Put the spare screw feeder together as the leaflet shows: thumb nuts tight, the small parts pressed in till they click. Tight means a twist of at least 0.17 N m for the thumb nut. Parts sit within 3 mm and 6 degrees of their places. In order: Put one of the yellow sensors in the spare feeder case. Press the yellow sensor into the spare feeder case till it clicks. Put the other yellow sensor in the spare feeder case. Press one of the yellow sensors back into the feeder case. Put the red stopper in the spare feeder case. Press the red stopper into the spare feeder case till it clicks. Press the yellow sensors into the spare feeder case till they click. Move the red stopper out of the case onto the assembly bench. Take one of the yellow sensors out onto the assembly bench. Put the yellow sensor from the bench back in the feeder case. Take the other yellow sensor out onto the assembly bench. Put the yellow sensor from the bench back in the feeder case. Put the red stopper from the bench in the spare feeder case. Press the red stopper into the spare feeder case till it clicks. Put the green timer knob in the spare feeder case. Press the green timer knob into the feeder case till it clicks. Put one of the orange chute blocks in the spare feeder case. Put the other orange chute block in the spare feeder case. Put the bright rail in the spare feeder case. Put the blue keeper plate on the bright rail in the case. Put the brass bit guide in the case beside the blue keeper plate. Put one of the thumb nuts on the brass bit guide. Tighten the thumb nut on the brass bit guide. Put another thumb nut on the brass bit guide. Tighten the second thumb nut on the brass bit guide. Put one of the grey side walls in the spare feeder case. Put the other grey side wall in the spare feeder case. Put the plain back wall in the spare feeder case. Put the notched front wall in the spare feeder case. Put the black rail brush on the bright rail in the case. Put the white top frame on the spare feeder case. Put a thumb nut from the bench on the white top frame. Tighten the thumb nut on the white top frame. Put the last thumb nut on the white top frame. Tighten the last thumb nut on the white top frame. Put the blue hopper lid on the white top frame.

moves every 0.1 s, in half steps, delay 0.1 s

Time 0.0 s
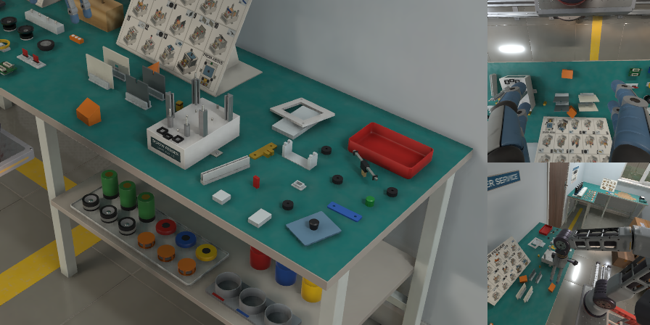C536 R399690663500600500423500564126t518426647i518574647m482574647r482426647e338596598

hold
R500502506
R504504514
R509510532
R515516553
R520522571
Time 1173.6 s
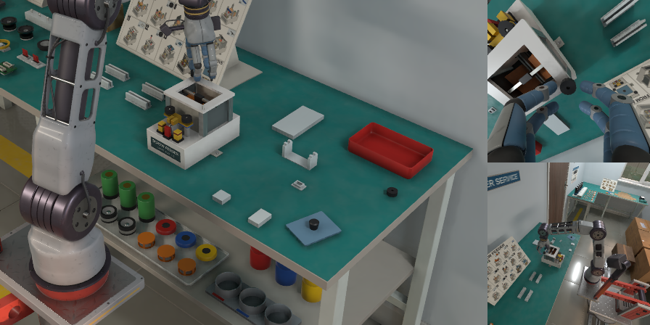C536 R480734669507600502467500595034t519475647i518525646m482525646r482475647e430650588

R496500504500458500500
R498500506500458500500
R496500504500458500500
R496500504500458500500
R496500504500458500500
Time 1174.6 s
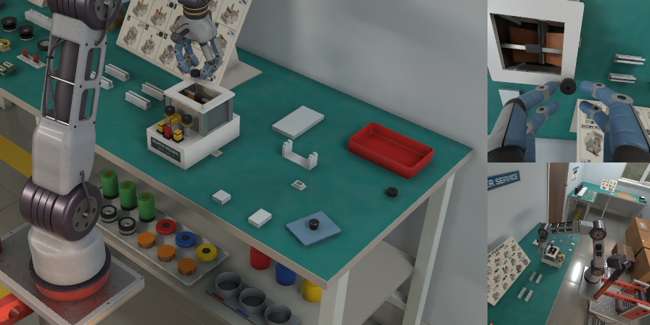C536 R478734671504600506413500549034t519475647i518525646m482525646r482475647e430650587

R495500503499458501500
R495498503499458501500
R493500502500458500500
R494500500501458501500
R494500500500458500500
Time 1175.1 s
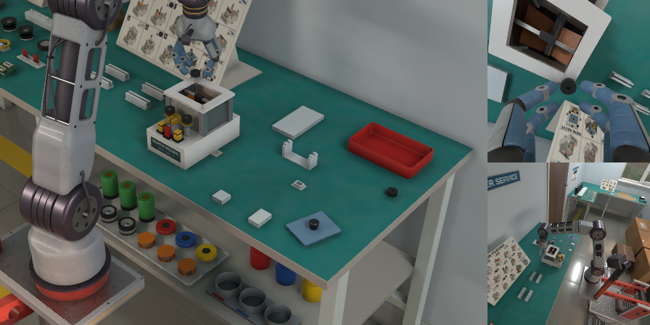C536 R477734672501600507401500514034t519475647i518525646m482525646r482475647e430650588

R496500502500458500500
R494500500500458500500
R494502500500458500500
R494500498500458500500
R494500498500458500500
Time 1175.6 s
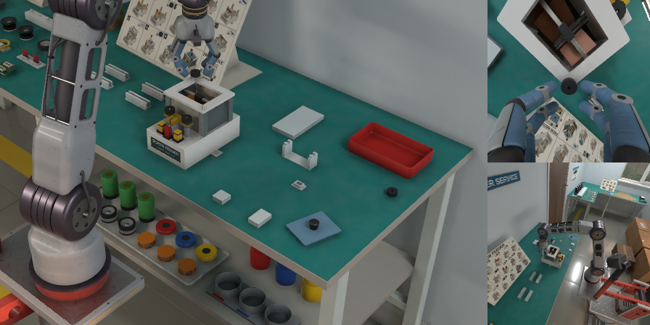C536 R475734672498600507403500478034t519475647i518525646m482525646r482475647e431650588

R496500496500460500500
R496500499500464500500
R496500499500472500500
R499500499500480500500
hold
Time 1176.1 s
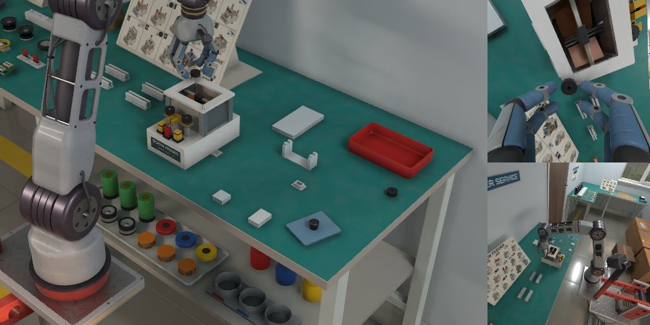C536 R474734671497600506413500451034t519475647i518525646m482525646r482475647e431650588

hold
hold
Rt500504500i500497500m500497500r500503500
Rt500507500i500494500m500493500r500507500
Rt500510500i500491500m500490500r500510500
Rt500505500i500489500m500490500r500510500
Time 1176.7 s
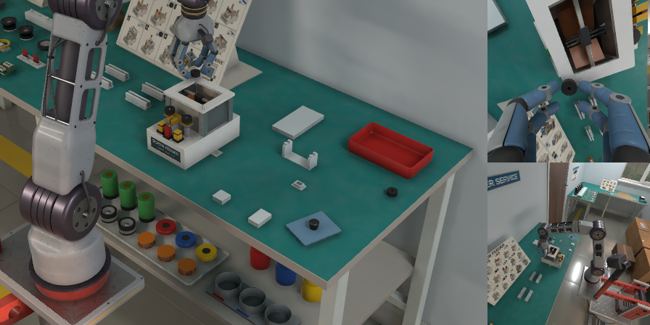C536 R474734671496600506413500450023t519482647i518521646m482519646r482481647e431650588

Rt500501500i500501500m500495500r500505500
Rt500502499i500498499m500499500r500501500
Rt500513495i500484493m500487494r500513494
Rt500522490i500469486m500474486r500526486
Rt500528485i500461478m500467479r500533479
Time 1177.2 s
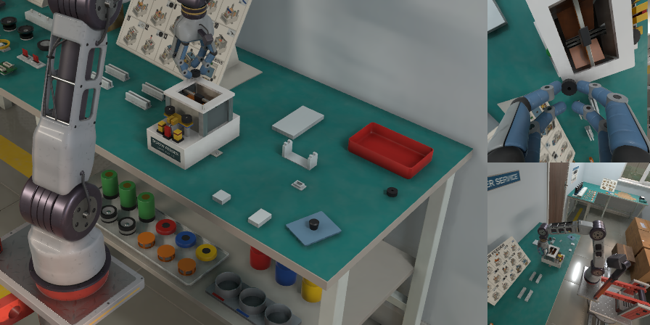C536 R475734671496600506413500450019t519484646i518519646m482506643r482494643e431650588

Rt500527486i500462479m500475484r500525484
R499498501500502500500r500525484
R500498503500508500500
R500498503500520500500
R503498503500530500500
R503498503500536500500
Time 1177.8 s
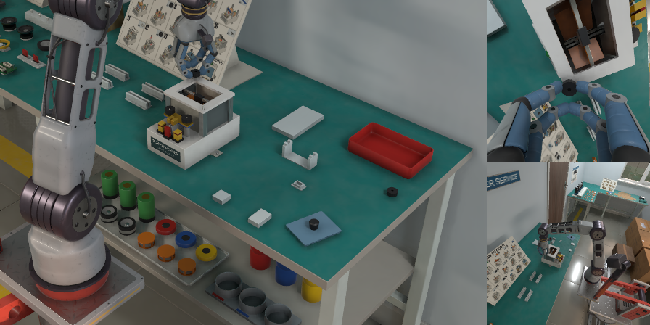C536 R475734671497600506409500458017t519485646i518518646m482505642r482495642e431650588

R504498504500540500500
R503498505500540500500
R504498504500540500500
R503498503500540500500
R503498503501540499500
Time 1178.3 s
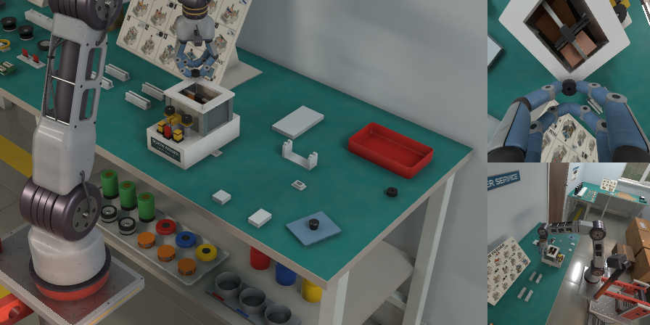C536 R476734671499600506401499490017t519485646i518518646m482505642r482495642e431650588

R503498503501540499500
R503498503500540500500
R503498503501536501500
R503498503501526501500
R500498503500516500500
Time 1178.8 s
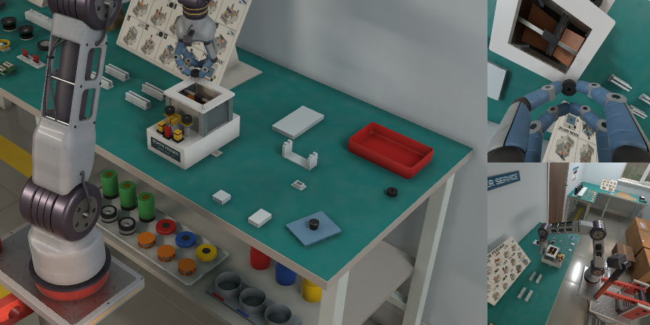C536 R477734671501600507402500521017t519484646i518518646m482505642r482495642e430650587

R500498503500508500500
hold
hold
R500498503500508500500
R500498503500514500500
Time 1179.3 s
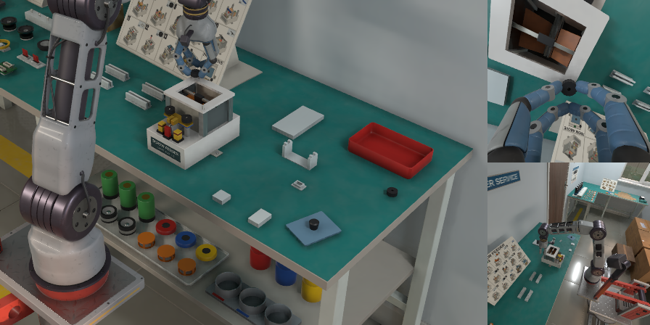C536 R477734671501600507403500526017t519484646i518518646m482505642r482495642e430650587

R503498503500526500500
R503498503500534500500
R504498501500538500500
R504498501501540499500
R504498501501540499500
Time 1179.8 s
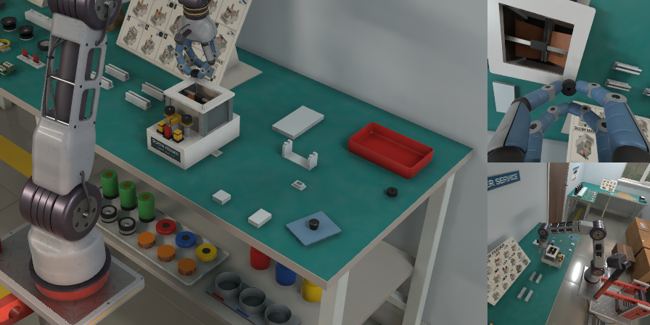C536 R478734671503600506413500549017t519484646i518518646m482505642r482495642e430650587

R504498501500540500500
R504498501501540501500
R504498501501542501500
R504498501501540499500
R504498501500538500500t499527486i501463479
